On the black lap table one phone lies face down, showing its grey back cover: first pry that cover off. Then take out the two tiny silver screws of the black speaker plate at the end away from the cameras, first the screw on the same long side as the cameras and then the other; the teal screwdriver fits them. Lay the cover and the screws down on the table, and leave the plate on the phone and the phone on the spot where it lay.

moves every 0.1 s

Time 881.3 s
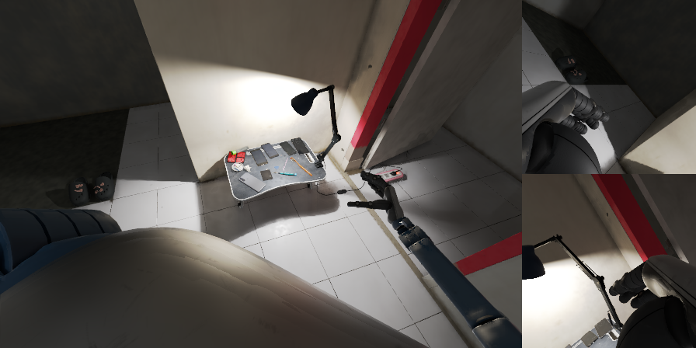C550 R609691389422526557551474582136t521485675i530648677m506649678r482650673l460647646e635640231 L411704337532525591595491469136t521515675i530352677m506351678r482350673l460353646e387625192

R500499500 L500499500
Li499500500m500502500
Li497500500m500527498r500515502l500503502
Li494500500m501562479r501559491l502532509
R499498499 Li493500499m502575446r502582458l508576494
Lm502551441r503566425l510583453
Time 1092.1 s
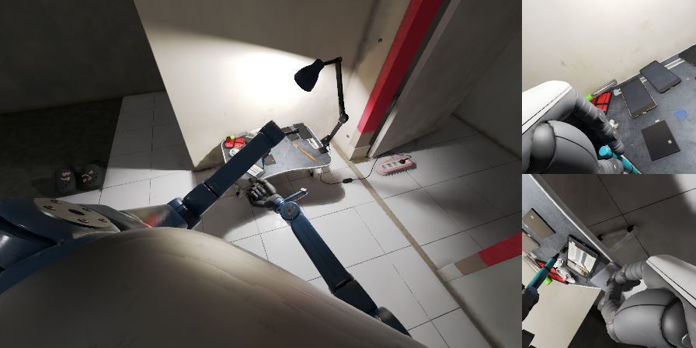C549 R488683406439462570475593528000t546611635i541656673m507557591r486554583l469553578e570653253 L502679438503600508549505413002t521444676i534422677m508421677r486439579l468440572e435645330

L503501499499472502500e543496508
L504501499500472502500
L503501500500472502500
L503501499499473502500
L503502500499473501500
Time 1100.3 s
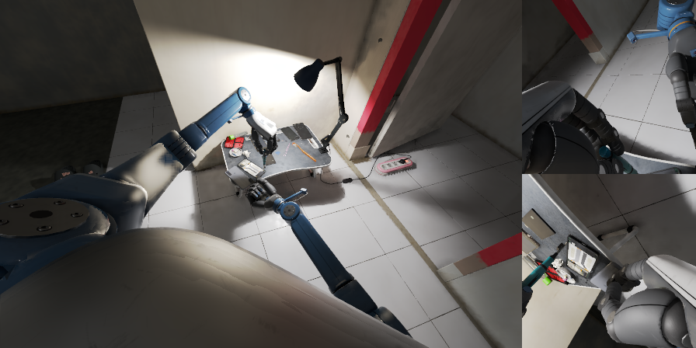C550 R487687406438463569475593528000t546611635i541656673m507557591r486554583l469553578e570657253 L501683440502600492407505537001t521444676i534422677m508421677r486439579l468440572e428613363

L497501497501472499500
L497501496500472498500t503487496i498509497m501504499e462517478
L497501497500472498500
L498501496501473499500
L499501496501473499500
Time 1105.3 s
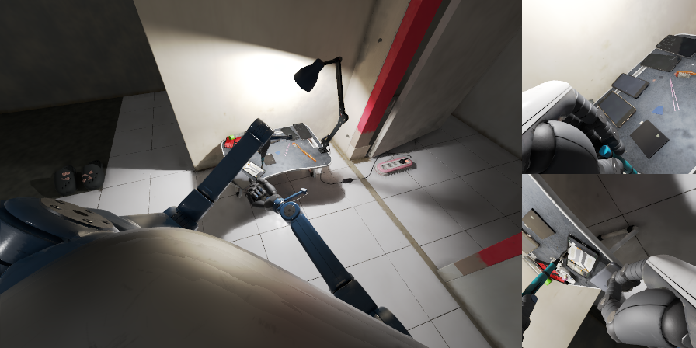C550 R488683406439463570476593528000t546611635i541656673m507557591r486554583l469553578e570653253 L501677438502600506501506400002t521444676i534421678m508420677r486439579l468440572e427647324

L498497502500544496500
L498497503500542496500
L498497502500540497500
L499496502500538497500
L499497503499536497500
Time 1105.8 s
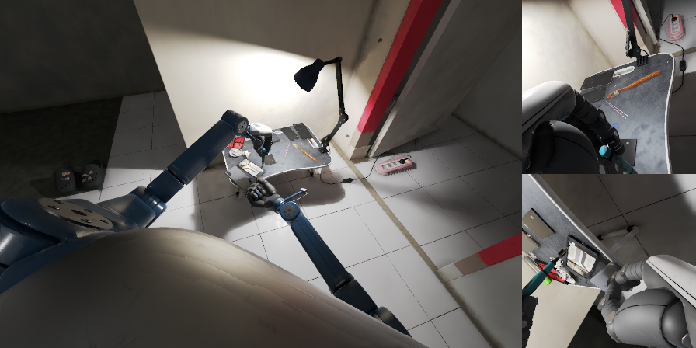C550 R487687406438463569475593528000t546611635i541656673m507557591r486554583l469553578e570657253 L500681438505600501430504428002t521444676i534421678m508420677r486439579l468440572e406637335

L499497504499535497500
L501497503499535497500e506474529
L501497503499535498500e511469534
L500496504499536499500
L501497503499539499500
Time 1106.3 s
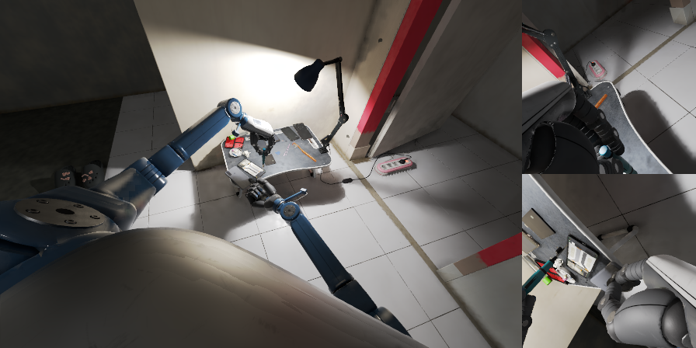C550 R486689405437463568475593528000t546611635i541656673m507557591r486554583l469553578e571659254 L498683440505600496401504486002t521444676i534421678m508420677r486439579l468440572e409624349

L503497502499541499500
L503496502499539500500
L504496501499537500500
L504497500499536501500
L504497500499532502500i498508497
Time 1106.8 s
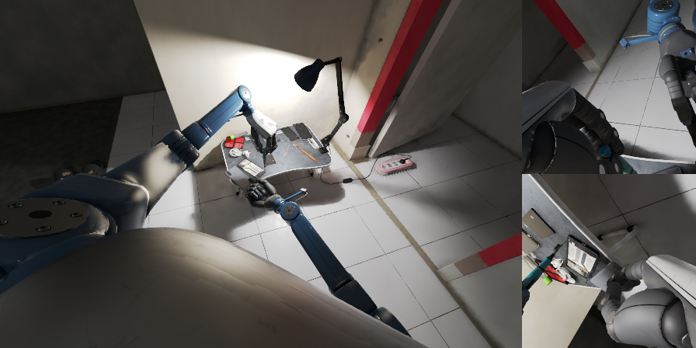C550 R486689405437462568475593528000t546611635i541656673m507557591r486554583l469553578e571659254 L500683440503600493416506554002t521444676i534421678m508420677r486439579l468440572e436610365

L503497500500527502500
L501498499500517502500
L500499498
L500500497
hold
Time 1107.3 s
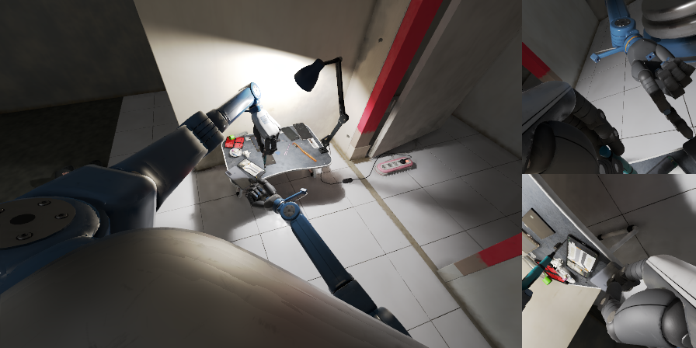C550 R486689405437462568475593528000t546611635i541656673m507557591r486554583l469553578e571659254 L500684440500600492433506574002t521444676i534421678m508420677r486439579l468440572e452600370

L500498498500500501500
hold
hold
L500498497
hold
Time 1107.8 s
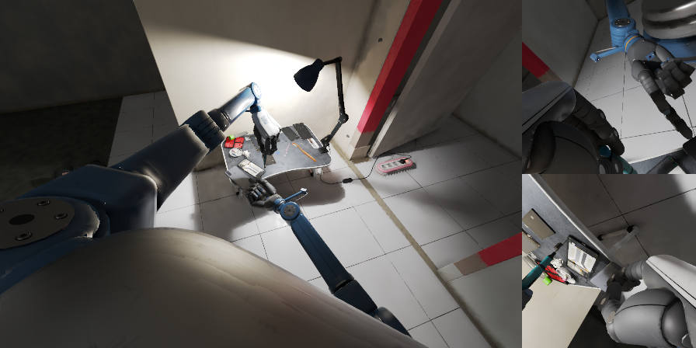C550 R486689405437463568475593528000t546611635i541656673m507557591r486554583l469553578e571659254 L500684440499600492433506574002t521444676i534421678m508420677r486439579l468440572e453600370

L499497497
L498496495
L498497494
hold
L500499497
